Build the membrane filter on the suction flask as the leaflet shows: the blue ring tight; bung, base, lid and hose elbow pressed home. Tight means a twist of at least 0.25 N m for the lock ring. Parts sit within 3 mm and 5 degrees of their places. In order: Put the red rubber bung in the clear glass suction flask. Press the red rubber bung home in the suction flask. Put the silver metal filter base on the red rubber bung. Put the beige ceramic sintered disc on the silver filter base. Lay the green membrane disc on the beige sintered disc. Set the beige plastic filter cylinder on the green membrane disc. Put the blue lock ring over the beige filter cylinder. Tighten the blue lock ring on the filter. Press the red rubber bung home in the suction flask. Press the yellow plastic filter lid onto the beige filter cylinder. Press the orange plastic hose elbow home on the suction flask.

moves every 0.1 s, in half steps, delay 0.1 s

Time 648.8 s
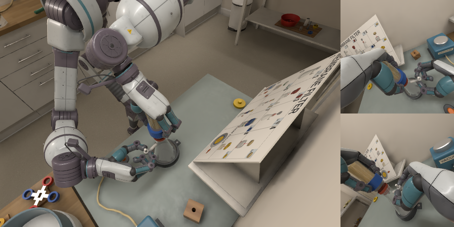C553 R472642322569526568570499429002t524542633i527575636m509554593e354680385 L481620331500600500415500553052t522478653i530406654m505406654e518560444

L499504502500524500500
L499504502499524502500
Ri500499500 L499502502499526502500
L499502502500526500500
L500504500500526500500
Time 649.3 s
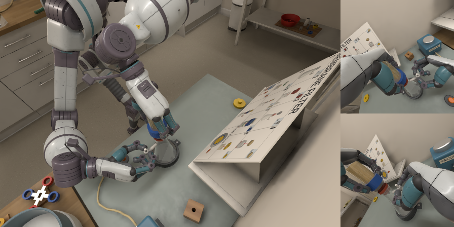C553 R472642322569526568570499429002t524542633i527575635m509554593e354680385 L480620331500600500430500571052t522478653i530406654m505406654e524561449

L498504499499524502500
L499502502499524502500
L499502502500526500500
L500502500500526500500
Rt499501499 L498502499500526500500
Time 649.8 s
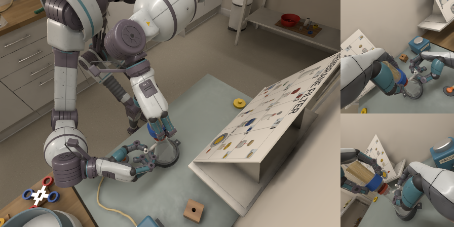C553 R472642322569526568570499429002t524542633i527575635m509554593e354680385 L480620331501600500447500585052t522478653i530406654m505406654e528564452

L499502502499524502500
L499504502499524502500
L499502502499526502500
L499502502500526500500
Rt500501500 L500502500500526500500
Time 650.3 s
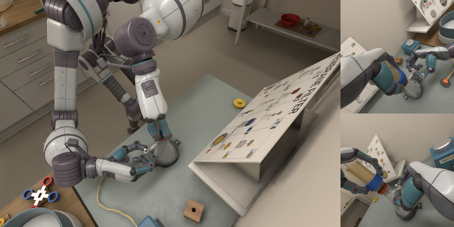C553 R472642322569526568570499429002t524542633i527575635m509554593e354680385 L480620331500600500467500594052t522478653i530406654m505406654e532567456

L500504500500524500500
L500502500500524500500t500482497m501507499
Ri500499500 L499502502500524500500
L499502502501526503500
L499502502501526503500
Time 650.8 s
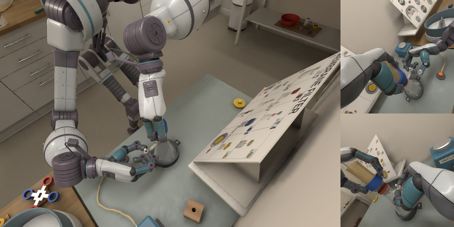C553 R472642322569526568570499429002t524542633i527575635m509554593e354680385 L480620331501600500485500599052t521478653i530406654m505406655e534570458

Rt501501499 L502504501499526502500
L502504501500524500500
L500502500500524500500
L499502502502526501500
L499502502500526500500
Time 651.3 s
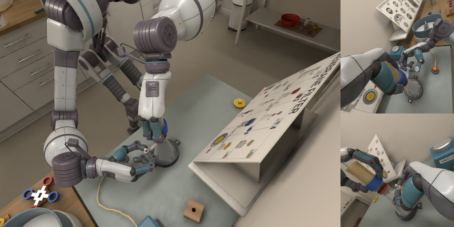C553 R472642322569526568570499429002t524542633i527575635m509554593e354680385 L480620332501600500507500600052t521478653i530406654m506406655e536574459

L500502500500526500500
Rt500502500i499500500 L500502500500524500500
Ri500501500 L499504502502524501500
L499502502502526501500
Rt499502499 L499502502502526501500
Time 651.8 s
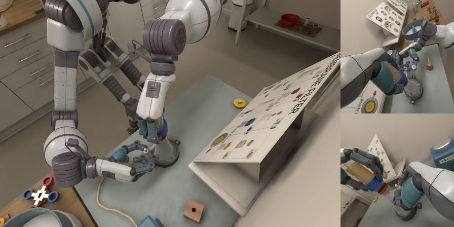C553 R472642322569526568570499429003t525541634i527575635m509554593e354680385 L480621332501600500530500595052t521478653i530406654m505406655e536580459

L500504500500526500500
L499502502500526500500
L499502502502526501500
L499502502502524501500
Rt500502499 L500504500502516501500
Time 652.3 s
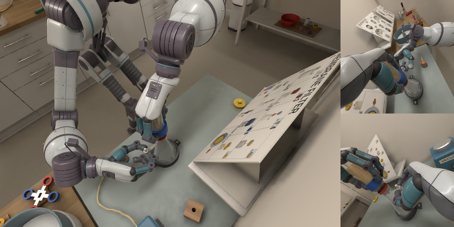C553 R472642322569526568570499429003t524541633i527575635m509554593e354680385 L480620332501600500548500588052t522478653i530406654m505406655e535583458

L501504503500512500500
L499502502500510500500
L499502502502510501500
L500502500502510501500
L500504500500510500500t498482497
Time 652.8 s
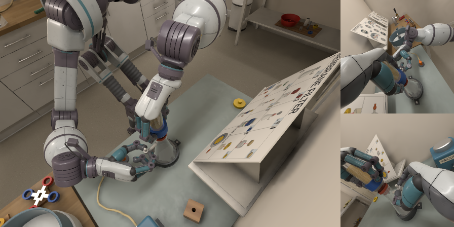C553 R472642322569526568570499429003t524541633i527575635m509554593e354680385 L481620332500600500557500582052t522478653i530406654m505406655e534586456

Rt500503499 L499502502500508500500
L499502502502508501500
L499502502502510501500
L499504502500510500500
L499504502500510500500
